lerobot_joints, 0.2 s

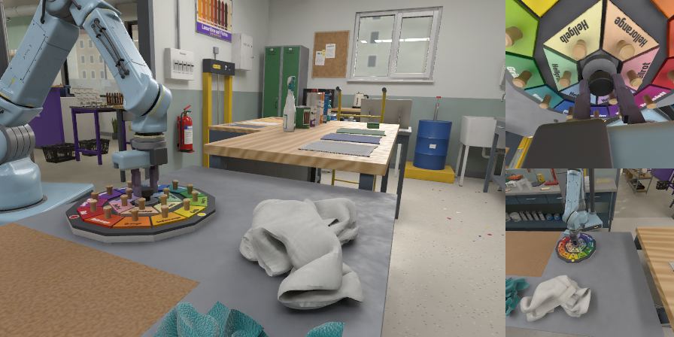R joints 0 29 -22 113 4 48 -6, 497 -138 55, 0 0 -100, -63 -78 0, 29. Torso joints 436. Base. Camera 734 -825 268, -2 97 -23, 100 3 3
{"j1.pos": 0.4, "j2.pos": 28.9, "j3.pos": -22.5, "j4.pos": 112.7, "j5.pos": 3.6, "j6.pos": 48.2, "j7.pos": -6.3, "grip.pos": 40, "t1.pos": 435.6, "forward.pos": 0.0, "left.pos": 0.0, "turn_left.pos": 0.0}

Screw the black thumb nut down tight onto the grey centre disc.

{"j1.pos": -0.2, "j2.pos": 29.1, "j3.pos": -23.4, "j4.pos": 112.6, "j5.pos": 4.3, "j6.pos": 48.2, "j7.pos": -3.6, "grip.pos": 34, "t1.pos": 435.4, "forward.pos": 0.0, "left.pos": -0.1, "turn_left.pos": 0.0}
